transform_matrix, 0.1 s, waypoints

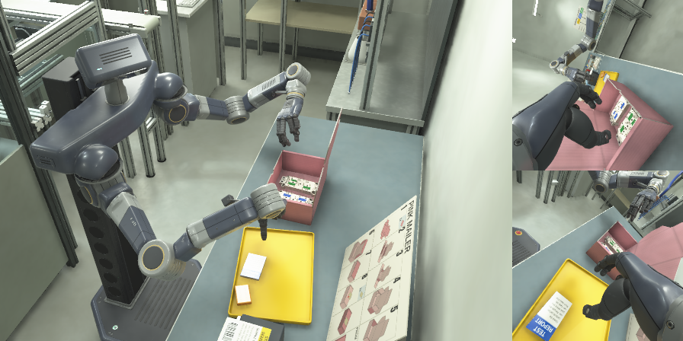R 524 -119 977, 0 2 -100, -20 98 2, 67, tips 15 6 124, 24 88 126, 6 88 126, -10 40 66, -22 39 59. L 499 260 1003, 37 -40 -84, 31 91 -29, 52, tips 15 -13 124, 24 -80 125, 6 -80 125, -10 -40 66, -22 -39 60. Base. Camera 782 -1012 1954, -23 73 -64, 95 31 0
right matrix: -0.981 -0.195 0.002 0.524 -0.195 0.981 0.017 -0.119 -0.005 0.017 -1.000 0.977; gripper: 0.067; thumb: 0.015 0.006 0.124; index: 0.024 0.088 0.126; middle: 0.006 0.088 0.126; ring: -0.010 0.040 0.066; little: -0.022 0.039 0.059
left matrix: -0.874 0.309 0.375 0.499 0.150 0.905 -0.397 0.260 -0.462 -0.291 -0.838 1.003; gripper: 0.052; thumb: 0.015 -0.013 0.124; index: 0.024 -0.080 0.125; middle: 0.006 -0.080 0.125; ring: -0.010 -0.040 0.066; little: -0.022 -0.039 0.060
base: 0.000 0.000 0.000

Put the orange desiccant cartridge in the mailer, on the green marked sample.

right matrix: -0.968 -0.249 -0.006 0.518 -0.249 0.968 0.014 -0.196 0.002 0.015 -1.000 0.970; index: 0.024 0.088 0.125; middle: 0.006 0.089 0.126; ring: -0.010 0.040 0.065; little: -0.021 0.039 0.059
left matrix: -0.876 0.307 0.372 0.499 0.152 0.907 -0.392 0.260 -0.458 -0.287 -0.842 1.003; ring: -0.010 -0.041 0.067; little: -0.021 -0.039 0.059
